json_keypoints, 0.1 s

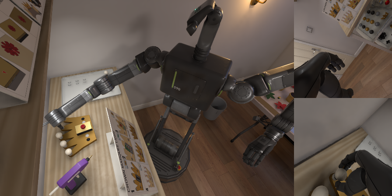R 489 -588 59, 0 -1 -100, -33 -94 1, 33, tips 15 23 125, 24 71 126, 7 71 126, -10 42 56, -22 41 51. L 114 435 162, 35 27 -89, -77 63 -11, 60, tips 15 -9 124, 21 -84 125, 4 -84 125, -12 -85 122, -27 -84 111. Base. Camera 632 90 896, -58 -31 -75, -53 85 5
{"right": {"points": [489.2, -586.9, 179.5, 497.8, -562.9, 59.3, 480.4, -612.6, 59.7], "thumb": [15.0, 23.2, 124.6], "index": [24.3, 70.8, 126.1], "middle": [6.7, 70.8, 125.7], "ring": [-10.1, 42.3, 56.1], "little": [-21.6, 41.3, 51.2]}, "left": {"points": [71.8, 402.1, 268.9, 83.5, 459.9, 157.0, 145.1, 409.5, 166.1], "thumb": [15.3, -9.3, 124.4], "index": [21.0, -84.5, 125.4], "middle": [4.1, -84.2, 125.1], "ring": [-12.4, -85.1, 121.6], "little": [-26.6, -83.6, 110.7]}, "base": [0.0, 0.0, 0.000]}

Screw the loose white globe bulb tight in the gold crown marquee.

{"right": {"points": [488.4, -588.1, 179.3, 486.3, -558.9, 59.3, 490.5, -617.3, 59.3], "thumb": [15.0, 20.6, 124.6], "index": [23.3, 74.5, 126.1], "middle": [6.7, 73.7, 125.7], "ring": [-10.1, 41.3, 60.1], "little": [-21.6, 40.8, 53.7]}, "left": {"points": [71.0, 401.6, 269.4, 82.7, 459.4, 157.4, 144.3, 409.0, 166.5], "thumb": [15.4, -9.0, 124.4], "index": [21.0, -84.1, 125.6], "middle": [4.1, -84.0, 124.8], "ring": [-12.4, -85.8, 121.6], "little": [-27.5, -86.8, 109.2]}, "base": [0.1, 0.1, 0.000]}
